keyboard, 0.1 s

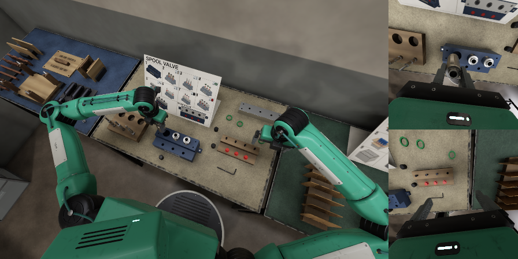R 252 709 228, 0 100 0, 95 0 -31, 110. L -216 749 358, 0 100 0, 91 1 -42, 36. Base. Camera 942, -6 92 39, 100 7 0

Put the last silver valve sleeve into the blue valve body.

L> d3 f8 s1 x10
